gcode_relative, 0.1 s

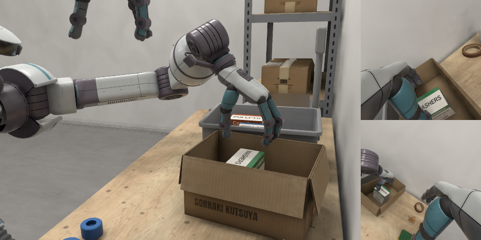R 601 -96 462, 0 0 -100, 100 0 0, 119, tips 21 -13 152, 30 130 154, 6 130 155. L 810 153 198, -1 0 -100, -99 14 1, 80, tips 21 -8 153, 30 -108 154, 6 -108 154. Camera 958 -656 484, -35 89 -29, 93 36 -3

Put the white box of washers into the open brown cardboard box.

T2 G91 G1 X-10.0 Y1.9 Z19.2 A0.0 B0.0 C0.0 S79.9
